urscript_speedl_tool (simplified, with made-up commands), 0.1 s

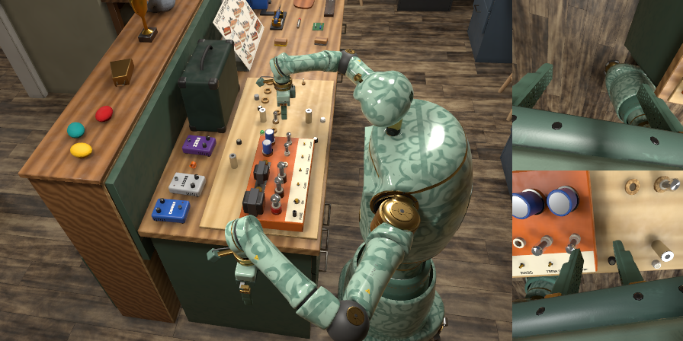R 17 1095 1318, 0 100 -1, 3 1 100, 40. L -95 1036 576, 0 100 0, 18 0 98, 110. Base. Camera 2079, -6 73 68, 100 8 0

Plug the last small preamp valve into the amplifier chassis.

right: speedl(in_tool([0.055, 0.229, 0.086, -0.07, 0.03, 0.00]), a=5)
right: rq_move(162)
left: speedl(in_tool([0.000, 0.000, 0.000, 0.00, 0.00, 0.00]), a=5)
left: rq_move(0)
set_base([0.000, 0.000, 0.00])
